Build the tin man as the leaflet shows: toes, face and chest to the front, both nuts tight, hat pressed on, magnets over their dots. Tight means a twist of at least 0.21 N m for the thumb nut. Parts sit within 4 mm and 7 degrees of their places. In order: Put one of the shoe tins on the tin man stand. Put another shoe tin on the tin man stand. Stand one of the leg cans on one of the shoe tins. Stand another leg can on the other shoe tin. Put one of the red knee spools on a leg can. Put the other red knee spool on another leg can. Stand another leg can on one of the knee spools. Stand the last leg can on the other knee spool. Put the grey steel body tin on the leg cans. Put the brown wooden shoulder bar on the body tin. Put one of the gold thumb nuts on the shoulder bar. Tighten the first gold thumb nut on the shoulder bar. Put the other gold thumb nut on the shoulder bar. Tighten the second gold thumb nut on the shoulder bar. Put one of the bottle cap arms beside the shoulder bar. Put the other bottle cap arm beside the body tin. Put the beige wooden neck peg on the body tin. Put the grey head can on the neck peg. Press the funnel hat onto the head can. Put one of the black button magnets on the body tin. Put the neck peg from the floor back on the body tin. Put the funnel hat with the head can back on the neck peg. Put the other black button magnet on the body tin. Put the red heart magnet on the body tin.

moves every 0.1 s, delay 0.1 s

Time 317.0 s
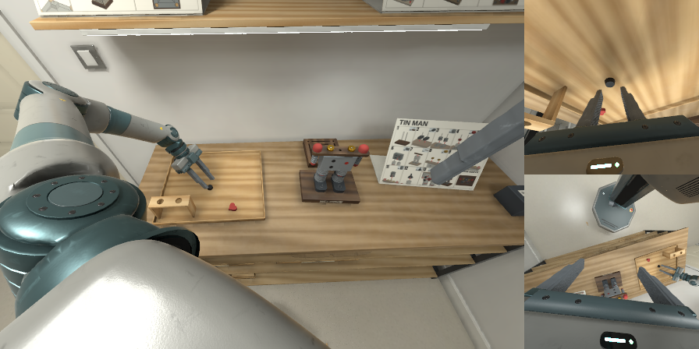C550 R576554282482598509408480534128e651522231 L442683383547586481537500593043e386562345 E536551

hold
hold
hold
L500507498
L499514498
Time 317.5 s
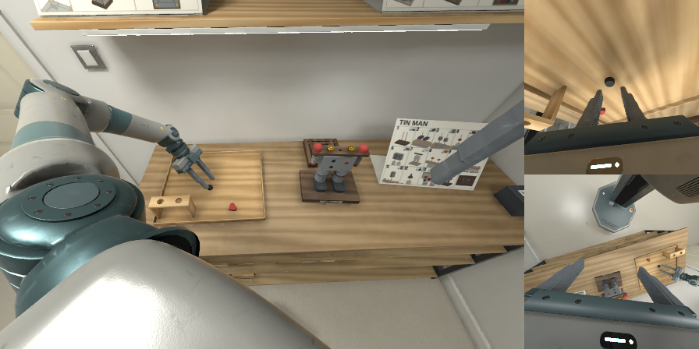C550 R576554282482598509408480534128e651522231 L442684383547586481537500593043e386562345 E536551

L499518498
L499516498
hold
hold
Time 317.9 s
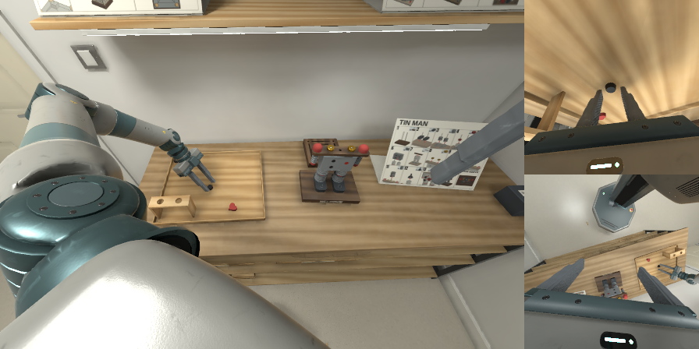C551 R576554282482598509408480534128e651522231 L442689383547586481537501593043e389565346 E536551

L500500499
hold
L500499499501500500472
hold
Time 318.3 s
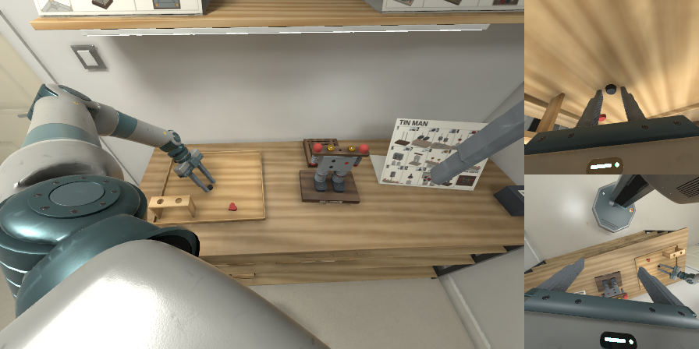C550 R576554282482598509408480534128e651522231 L442690383547586481537500593041e389565347 E536551

hold
hold
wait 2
L507493505
L515487511
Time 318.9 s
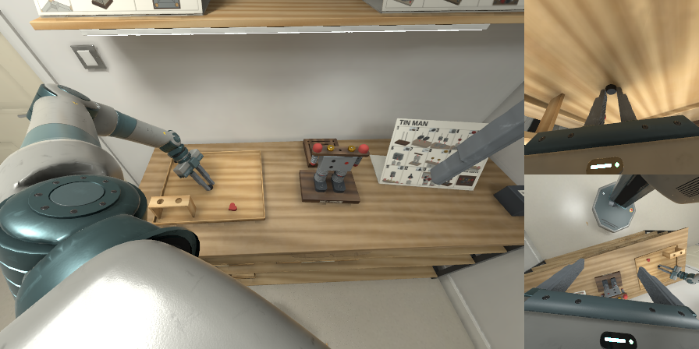C550 R576554282482598509408480534128e651522231 L442689383547586481537500593024e389565346 E536551

L530483516503502502500
L543484518506505505500
L555487517510507507500
L563490515513509509500
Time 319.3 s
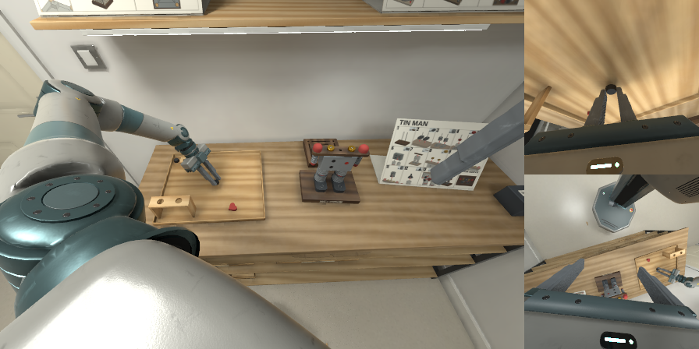C550 R576554282482598509408480534128e651522231 L454685389543589484541497591024e393563350 E536551

L566492514515511510500
L568492512517513512500e546492529
L568491510519514513500e550492529
L568490508520515514500e553496527
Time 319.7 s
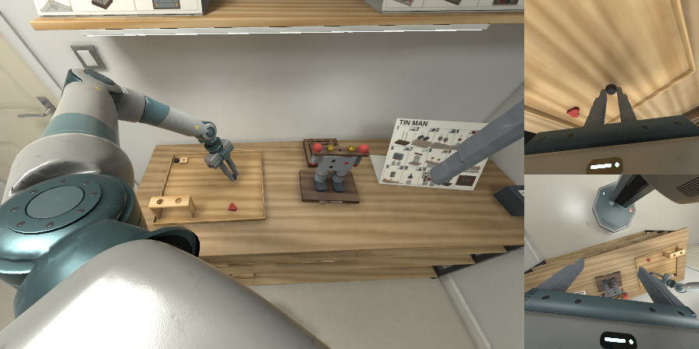C550 R576555282482598509408480534128e650522231 L475683393529595495554488583024e406561359 E536551

L568488506522516515500e555497525
L567487504523516516500
L567486501525517516500
L567485499526518517500e570511518
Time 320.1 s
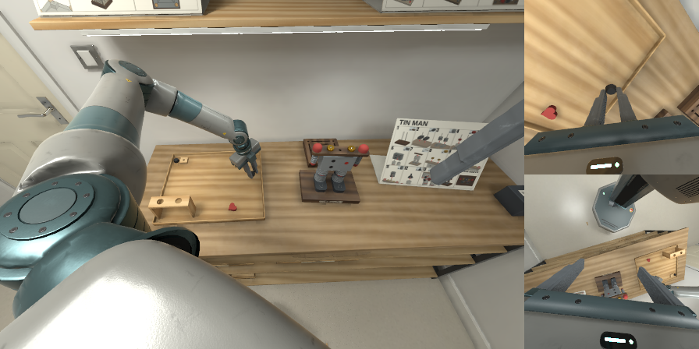C551 R575554282482598509408480534128e650521231 L496680395513598514571481568024e424560366 E536551

L568484495526519517500e575515514
L567483492527519517500e583513511
L567482487527519517500
L565481484527519518500
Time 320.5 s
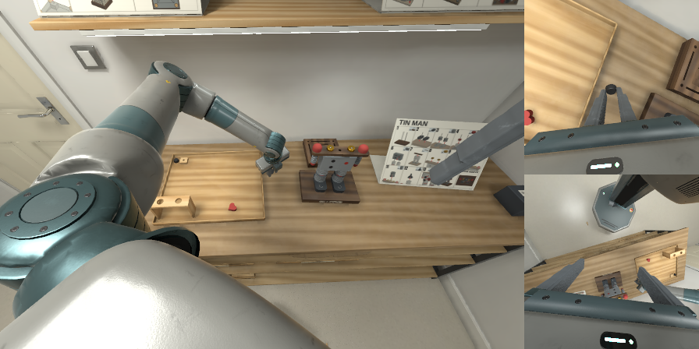C551 R575554282482598509408480534128e650521231 L517675393501592540587479545024e448564371 E536551

L564479480526518518500e597508494
L563478477525518517500e597508487
L562477473523517516500e594506481
L561477470522517515500e593506474
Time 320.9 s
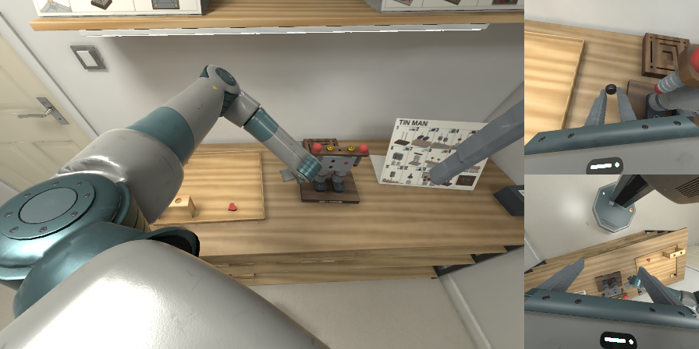C550 R575555282482598509408480534128e650521231 L537669387495577564597488522024e478566368 E536551

L560477467521515515500
L559478465520514514500
L557478467518513512500
L553479473516512511500
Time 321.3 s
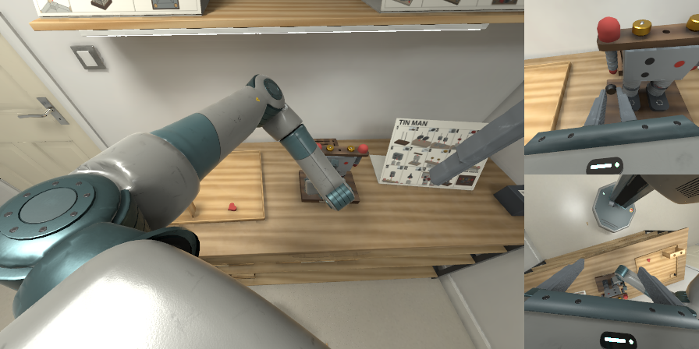C550 R575555282482598509408480534128e649521231 L557662377496560580600501504024e505568358 E536551

L543481486512509508500e546498472
L532484499508506505500
L519487508
L509492510
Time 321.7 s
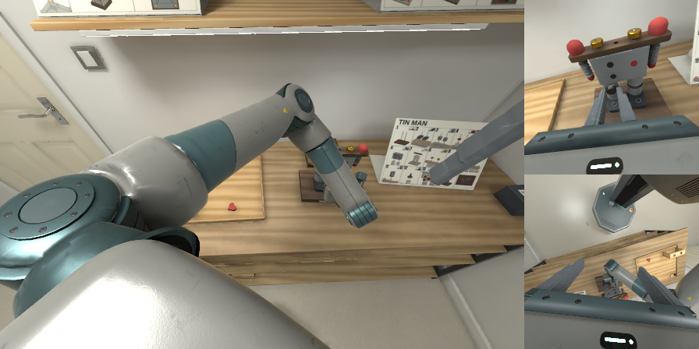C550 R575555282482598509408480534128e649521232 L569657374498550586600509497024e517567351 E536551

L503495508
hold
hold
hold
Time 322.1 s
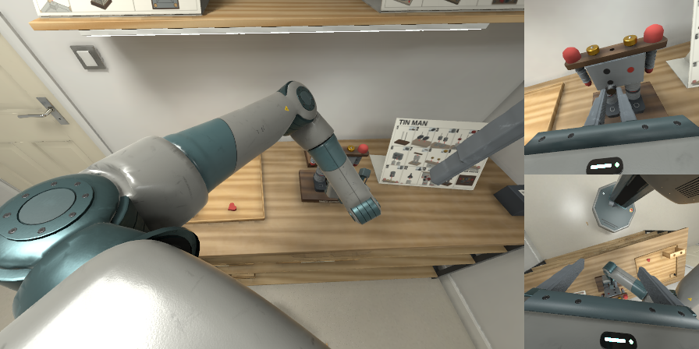C550 R575554282482598509408480534128e650521231 L570656376499550587600509496024e517566351 E536551

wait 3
L497500500
hold
hold
L498499500
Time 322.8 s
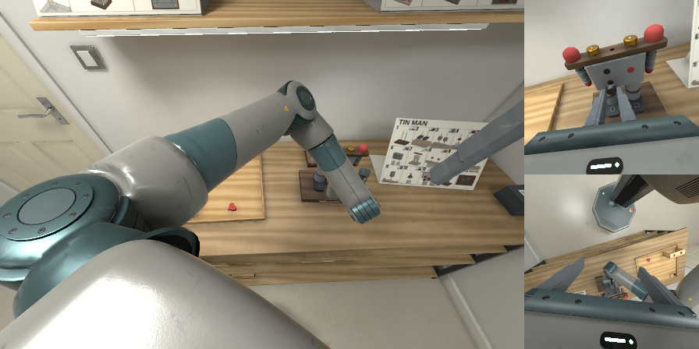C550 R575554282482598509408480534128e649521231 L570656376499550587600509496024e516566351 E536551

hold
hold
L499499500500500500509
hold
L499499500500500500509
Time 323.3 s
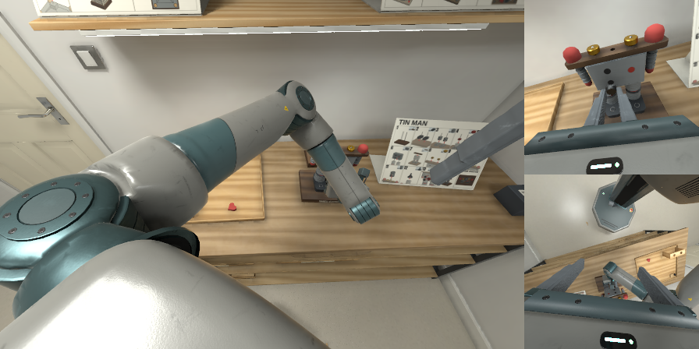C550 R575554282482598509408480534128e649521231 L570656376499550587600509496025e516566351 E536551

L499499499500500500509
L499499499500500500509
L499499499500500500509
hold
L498499500500500500509
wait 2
L499499505
L500500510
L500500513
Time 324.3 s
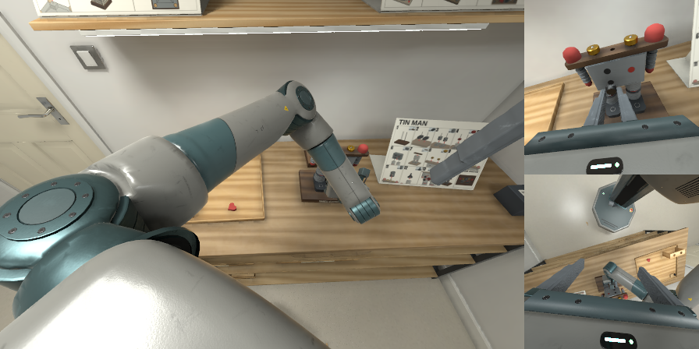C550 R575554282482598509408480534128e649521232 L570656377499550586599509496025e516566352 E536551

L499500511
L499499509
L499499507
L499499505
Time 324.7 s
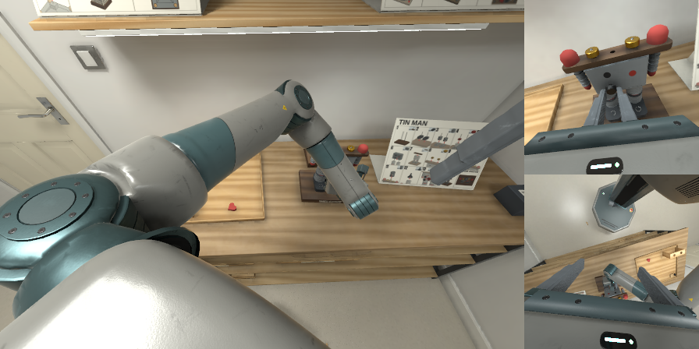C550 R575554282482598509408480534128e649521231 L570656381499550586600509496025e515566352 E536551

L499499502500500500514
L499498501500500499509
hold
hold
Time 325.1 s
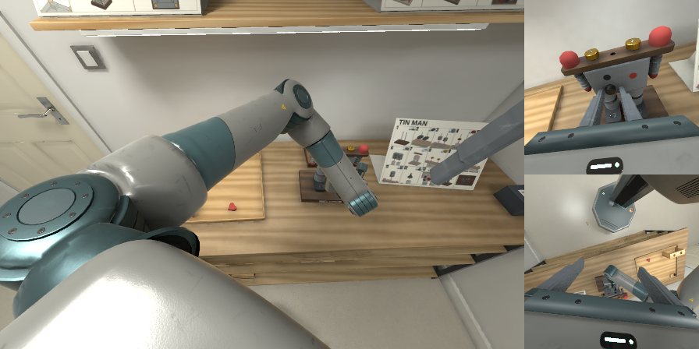C550 R575554282482598509408480534128e650521232 L570656382499550586600509496035e515566353 E536551

hold
hold
R505507495499499500460 L498494491
R513516490499499500460 L499488481
R525530484498498499460 L499482471
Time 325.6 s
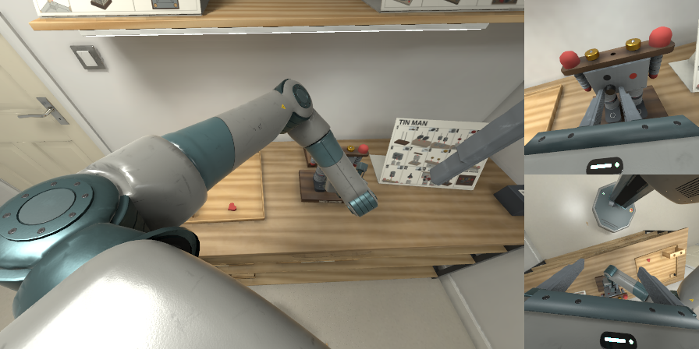C550 R576555282482598508408480534101e651523230 L570655381499550586600509496035e515565352 E536551

R534540478497497499460 L500478466
R538548474495496499460e518540460 L500471467
R539553473494495499481e516542458 L501463472500500499500
R537556473494495498500e513540459 L501451483500501498500e501466504
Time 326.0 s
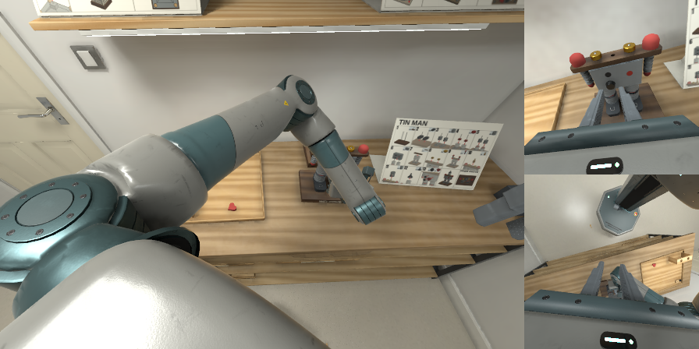C550 R587568275482598504407482532030e656535218 L570648371499551586600508496035e517561352 E536551

R535559474494495498500e510540461 L500441492500501496500e496456508
R531561475493494498500e507539464 L500431500499501495500e487450512
R529562476493494498500e504536467 L500427502499501494500e483448512
R525564477493493498500 L500426503499502494500e477448513
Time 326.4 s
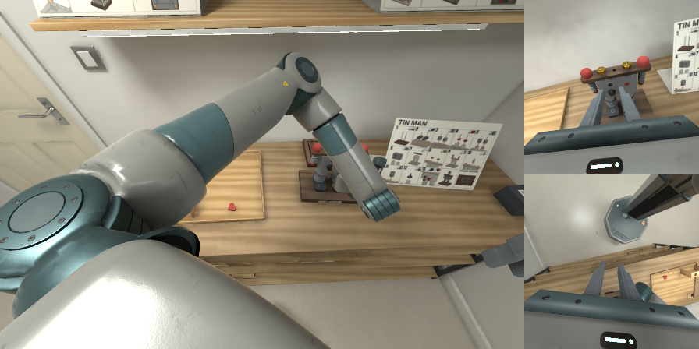C550 R598588267484599496405485527030e659548206 L571630368503551586600504494035e514546355 E536551

R523566478493493497500 L498426503499502494500e477450510
R519568479492493497500 L495427503499502493500e472450510
R516568480492493497500 L492426503499502492500e470450508
R512569481492493498500 L490427503498502492500
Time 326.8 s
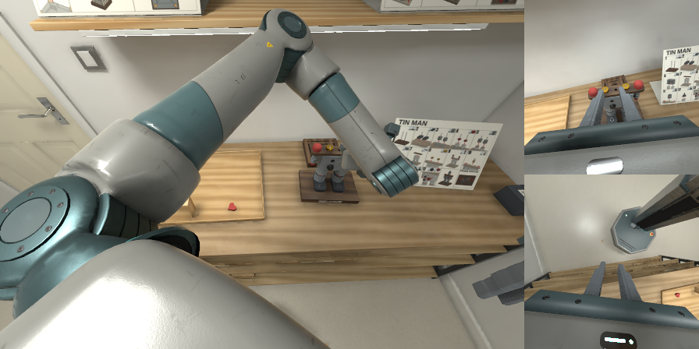C550 R606609260486598487403489521030e659559199 L571606369509552585600497492035e505529359 E536551

R509569482492493498500 L488427503498502492500
R506571483492493498500 L485428504498503492500
R503572485492493497500 L483429504499503491500e454458505
R499572487492493497500 L480429505499503491500e450459503
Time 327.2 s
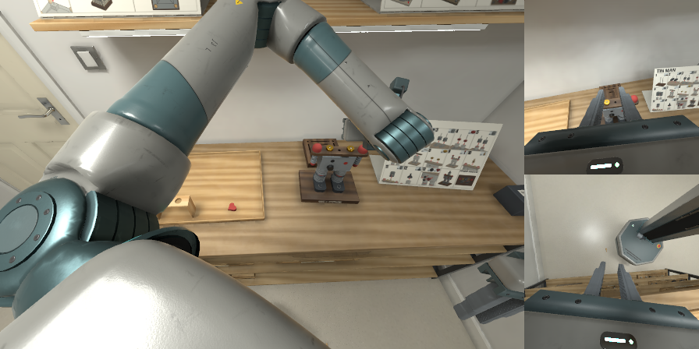C550 R610632255489597476401492514030e657570197 L567583370516553583599487489035e491515361 E536551

R496571489493493497500 L479429505498503491500e449461500
R493570490493493498500 L476429505498502491500e445466500
R491570491493493498500 L475430504498503491500e444470499
R490570492493493498500 L471431503498503491500e442474497
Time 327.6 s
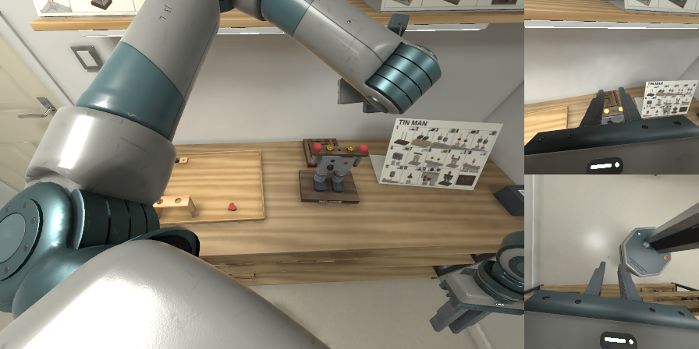C550 R609655251493594467400495507030e654582201 L561561371524553582596477486035e474503361 E536551

R489571493494493498500 L470432503498503492500e441477496
R488571493494493498500 L467433503499502492500e441480494
R488571493494493498500 L466434503499502492500e441484493
R488571493494494498500 L465434504499502492500e441487491
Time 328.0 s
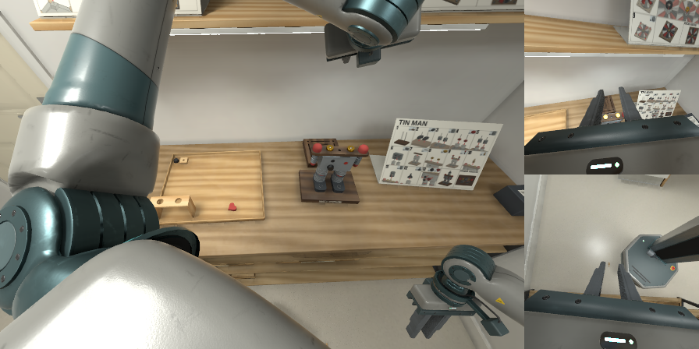C550 R606679249497591459400497499030e648594208 L552539373531552580593468484035e455495359 E536551

R488571492494494498500 L464435504498502493500e443490490
R488570492495494498500 L464435505498502493500e446492489
R488570492495494498500 L463435504499502493500e450494488
R489570493495495498500 L465436503499502494500e455496488
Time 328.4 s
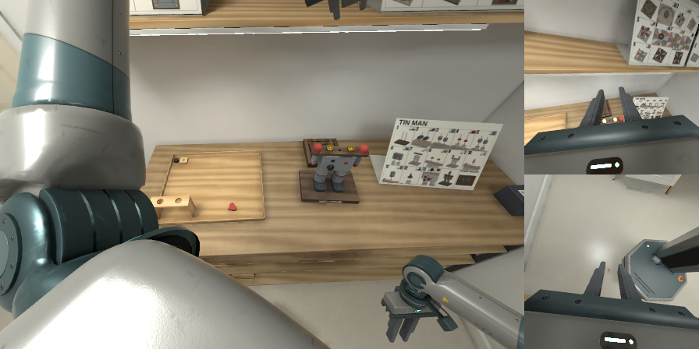C550 R603702247502588452400498493030e640607215 L541519374537550578590460482035e437492355 E536551

R489571493496495498500 L466440502499502494500e461497487
R489569494496495499500 L472449502
R490566494497496499500 L478459502500501497500
R492555496498497499500 L485472501500501498500
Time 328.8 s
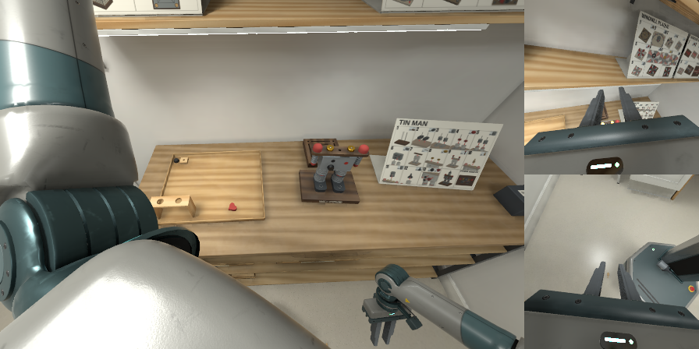C550 R600724244506585447401499488030e628619222 L531500375542549576587455481035e426491351 E536551

R494544496499497499500 L490481500
R496530497 L495489499
R497520498500498499500
hold
